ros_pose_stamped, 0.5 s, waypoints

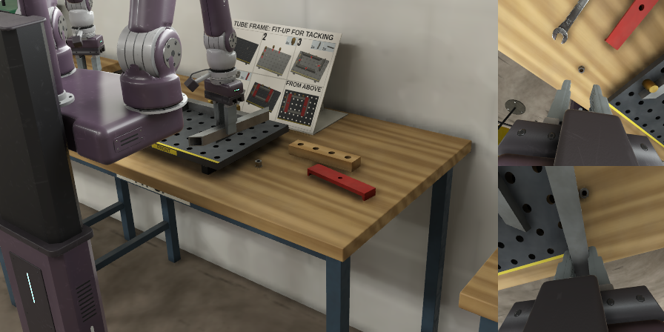R 330 -130 992, -1 -1 -100, -13 -99 1, 25. L 340 417 1030, 0 1 -100, 50 -87 -1, 33. Base. Camera -758 -1143 1603, 68 59 -44, 63 -77 -5
right_pose: {position: {x: 0.3297, y: -0.1302, z: 0.9920}, orientation: {x: 0.998, y: -0.066, z: -0.006, w: 0.003}}
right_gripper: {position: 0.0248}
left_pose: {position: {x: 0.3401, y: 0.4167, z: 1.0305}, orientation: {x: -0.966, y: -0.257, z: -0.001, w: 0.003}}
left_gripper: {position: 0.0328}
base: {forward: 0.0000, left: 0.0000, turn_left: 0.000}

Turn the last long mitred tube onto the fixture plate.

right_pose: {position: {x: 0.3556, y: -0.0416, z: 0.9909}, orientation: {x: 0.958, y: 0.288, z: -0.007, w: 0.001}}
right_gripper: {position: 0.0000}
left_pose: {position: {x: 0.3402, y: 0.4171, z: 1.0302}, orientation: {x: -0.966, y: -0.257, z: -0.001, w: 0.002}}
